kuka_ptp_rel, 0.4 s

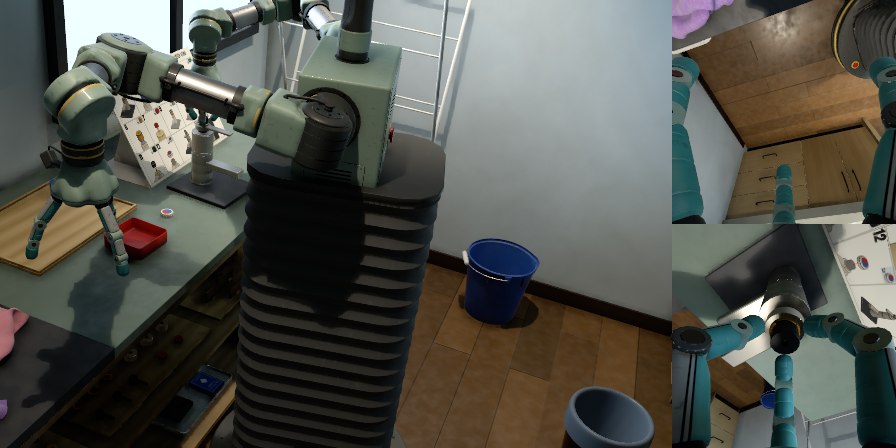R joints 109 65 -119 111 -114 91 -87, 434 -374 1005, 0 0 -100, 24 -97 0, 39, tips 0 -27 146, 24 14 146, -24 14 147. L joints 101 -4 80 110 -64 -118 22, 348 492 1138, 0 0 -100, 0 -100 0, 142, tips 0 82 147, 71 -41 147, -71 -41 147. Torso joints 437. Base. Camera -111 1419 1786, 8 -86 -50, -98 -15 11

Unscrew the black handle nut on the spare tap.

R: PTP_REL {A1 -4.82, A2 0.90, A3 6.51, A4 0.08, A5 -3.00, A6 3.63, A7 49.89}
R: GRIP(40.2)
